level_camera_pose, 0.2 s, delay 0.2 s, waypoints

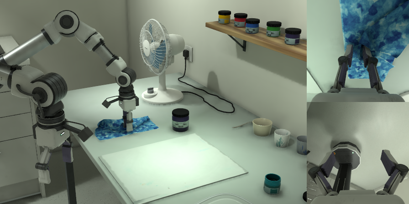R -250 567 953, 0 100 0, -33 -1 -94, 96. L -119 782 1675, 0 100 1, -40 -1 92, 22. Camera 806, -1 37 93, 100 2 0
R437642488500600500467499406096 L470695669500600501460499592022

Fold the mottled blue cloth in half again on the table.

R437642488500600500467500406096 L472688665500600500461500592022
